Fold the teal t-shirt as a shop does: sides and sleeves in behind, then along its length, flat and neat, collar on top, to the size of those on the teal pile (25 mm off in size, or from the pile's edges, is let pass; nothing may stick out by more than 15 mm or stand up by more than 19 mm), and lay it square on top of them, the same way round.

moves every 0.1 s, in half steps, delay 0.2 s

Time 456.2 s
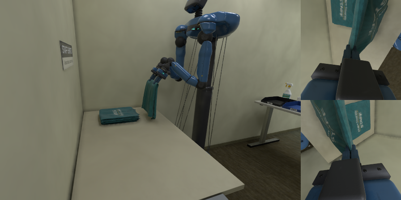C515 R503557623444582486421443479007e581552680 L512557586444582486579557521007e609552573

R495500515499498502500 L496498514499498502500
R494500519499496502500 L495498517
R490498522 L494500524500498500500
R490498524499498502500 L493500525500496500500
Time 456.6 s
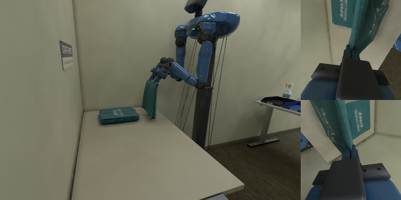C515 R502557625444582485421443479007e582551681 L511557588444582485579558521007e608552574

R487500525499496502500 L489500526499496502500
R483502525499494502500 L488500528499496502500
R482500527 L490500528499496502500
R482498527499496502500 L489500530499496502500
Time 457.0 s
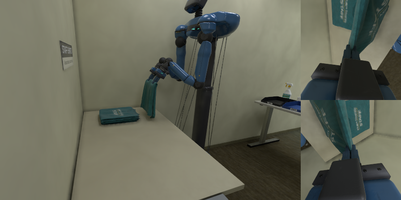C515 R499557630444581483422442477007e585551683 L509558594444581483578558523007e605552575

R481500524499494502500 L490500528499494502500
R479502524 L488498528499494502500
R476504525499498502500 L484502526
R474506524 L479508524
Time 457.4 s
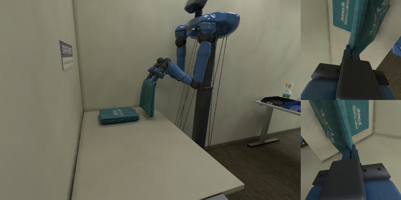C515 R495557636445581481423441474007e586551683 L507558601444581481576559526007e600551578

R477512514502498501500 L477512514500500500500
R476514505 L477514503
R479516498 L478514495
R483516495 L481514494
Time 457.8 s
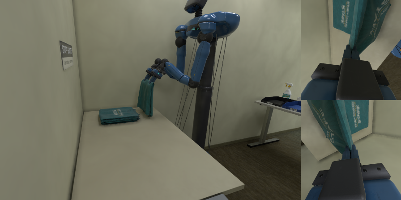C515 R489560640445581480424441473007e585551681 L502560605445581480576559527007e595551581

R487516494 L485514494
R488512497 L489514495
R492508499 L493512497
R494506498 L494506498
